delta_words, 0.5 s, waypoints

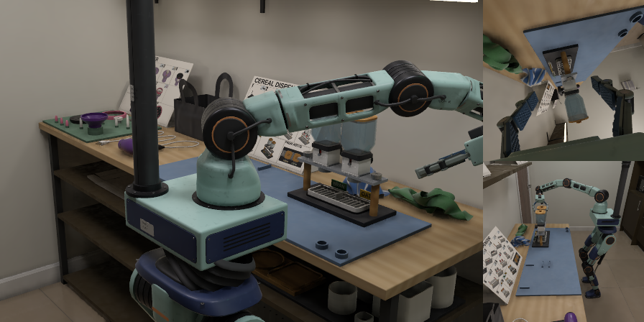R 484 475 1458, -62 53 59, -69 0 -72, 115. Base. Camera 669, 0 30 95, 100 -1 0

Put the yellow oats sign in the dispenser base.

R up 2 near 1 tipaway 0 open 23 B500500500
